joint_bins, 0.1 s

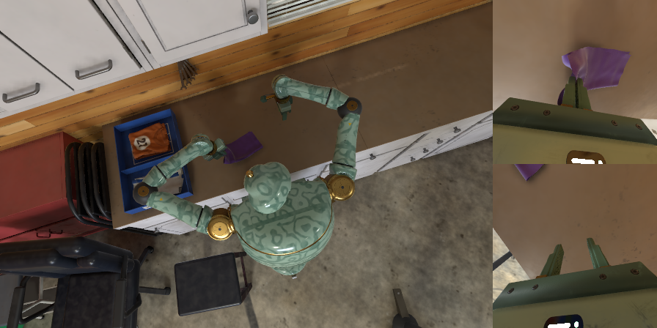R joints 118 33 -99 87 147 -116 2, 533 -169 113, -10 0 -100, 100 0 -10, 46. L joints 131 54 -115 123 128 -73 97, 441 169 79, 8 -30 -95, 22 -92 31, 2. Torso joints 252. Base. Camera -62 63 1246, 33 1 -94, -28 -95 -11

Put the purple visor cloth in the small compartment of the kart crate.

128 128 128 128 128 128 128 106 136 137 123 132 134 124 122 0 128 128 128 128
